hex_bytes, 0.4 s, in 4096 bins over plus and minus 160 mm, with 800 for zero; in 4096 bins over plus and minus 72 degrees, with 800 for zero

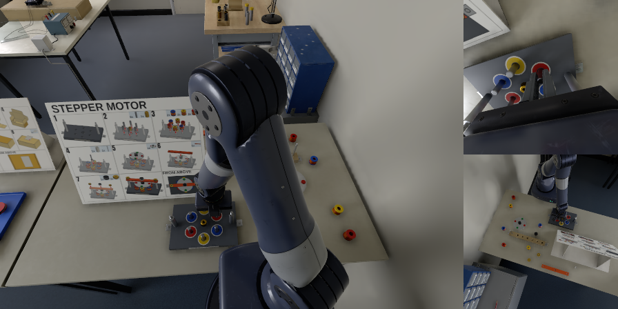R -54 710 281, 1 100 -1, 100 -1 6, 11. Base. Head -3 53. Camera 758, 0 80 60, 100 0 0

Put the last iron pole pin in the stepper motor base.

8018008017FE7FD7F2C46800800800800800
